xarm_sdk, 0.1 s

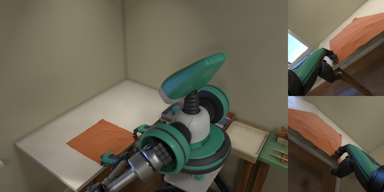R 431 -141 6, 31 2 -95, 95 6 31, 42, tips 15 18 125, 24 75 126, 6 76 125, -10 40 66, -21 39 60. L 431 137 6, 31 -2 -95, -95 5 -31, 42, tips 15 -18 124, 24 -75 125, 7 -77 125, -10 -40 66, -21 -39 59. Base. Camera -347 830 1072, 52 -68 -51, -80 -60 0
right.set_servo_cartesian([430.7, -141.3, 5.8, 162.1, 0.2, 93.3])
right.set_gripper_position(372)
right.move_thumb(15.0, 18.4, 124.8)
right.move_index(24.0, 74.8, 125.6)
right.move_middle(6.2, 76.0, 125.2)
right.move_ring(-9.9, 40.2, 66.0)
right.move_little(-21.3, 39.3, 59.8)
left.set_servo_cartesian([431.2, 136.5, 5.8, -162.0, 0.0, -92.9])
left.set_gripper_position(374)
left.move_thumb(14.9, -18.4, 124.1)
left.move_index(24.0, -74.8, 125.5)
left.move_middle(6.9, -76.6, 125.3)
left.move_ring(-10.0, -39.9, 66.0)
left.move_little(-20.8, -39.4, 59.4)
base.move(0.0, 0.0, 0.0)

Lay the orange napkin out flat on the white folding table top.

right.set_servo_cartesian([430.6, -141.1, 3.7, 162.4, 0.1, 93.3])
right.set_gripper_position(364)
right.move_thumb(15.1, 18.3, 124.8)
right.move_index(23.0, 74.8, 125.6)
right.move_middle(6.2, 73.0, 125.2)
right.move_ring(-10.0, 40.2, 66.1)
right.move_little(-21.1, 39.3, 59.9)
left.set_servo_cartesian([431.1, 136.6, 3.8, -162.3, -0.1, -92.9])
left.set_gripper_position(360)
left.move_thumb(15.0, -18.4, 124.1)
left.move_index(23.9, -75.0, 125.5)
left.move_middle(5.9, -73.1, 124.8)
left.move_ring(-10.0, -39.7, 66.0)
left.move_little(-20.6, -39.5, 59.5)
base.move(-0.1, 0.0, 0.0)
